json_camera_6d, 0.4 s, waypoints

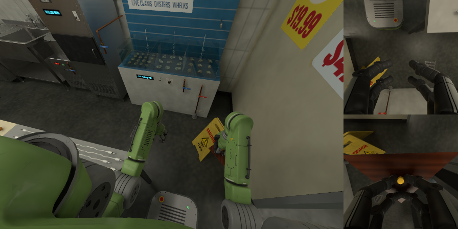R 256 188 663, 0 61 79, -20 78 -60, 8, tips 18 -12 145, 18 13 145, -18 6 145, -18 -3 146. L -85 136 727, 0 61 79, -96 -23 17, 30, tips 19 23 147, 18 -23 147, -18 -23 146, -18 23 146. Base. Camera 1660, 0 -61 -79
{"right": {"position": [0.256, 0.188, 0.663], "rotation": [0.979, 0.158, -0.128, -0.204, 0.776, -0.597], "gripper": 0.008, "thumb": [0.018, -0.012, 0.145], "index": [0.018, 0.013, 0.145], "middle": [-0.018, 0.006, 0.145], "ring": [-0.018, -0.003, 0.146]}, "left": {"position": [-0.085, 0.136, 0.727], "rotation": [-0.288, 0.759, -0.584, -0.958, -0.230, 0.173], "gripper": 0.030, "thumb": [0.019, 0.023, 0.147], "index": [0.018, -0.023, 0.147], "middle": [-0.018, -0.023, 0.146], "ring": [-0.018, 0.023, 0.146]}, "base": [0.000, 0.000, 0.000]}

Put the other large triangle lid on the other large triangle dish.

{"right": {"position": [0.255, 0.188, 0.661], "rotation": [0.979, 0.157, -0.130, -0.204, 0.777, -0.596], "gripper": 0.000, "thumb": [0.018, 0.017, 0.128], "index": [0.018, -0.029, 0.116], "middle": [-0.018, -0.035, 0.114], "ring": [-0.018, 0.037, 0.113]}, "left": {"position": [-0.086, 0.137, 0.726], "rotation": [-0.288, 0.760, -0.583, -0.958, -0.230, 0.174], "gripper": 0.030, "thumb": [0.019, 0.023, 0.147], "index": [0.018, -0.024, 0.147], "middle": [-0.018, -0.023, 0.146], "ring": [-0.018, 0.023, 0.146]}, "base": [-0.105, -0.001, -0.002]}
